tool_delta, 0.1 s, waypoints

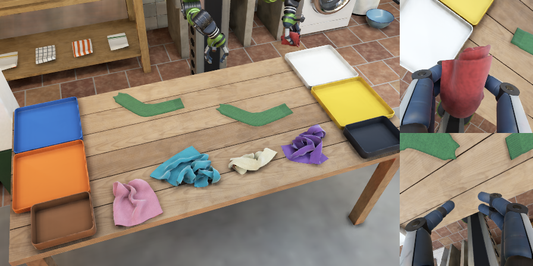R 77 1161 1551, 0 100 0, -100 0 9, 40, tips 0 -29 145, 12 28 147, -12 28 147. L 498 1157 1713, 29 92 -27, -68 0 -74, 18, tips 0 16 144, 12 -18 146, -12 -18 146. Base. Camera 1393, 0 74 67, 100 0 0

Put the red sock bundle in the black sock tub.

R500500500500500499501i500500500m500500500 L517468501504501492485t500495498i500504499m500504499 B500500500
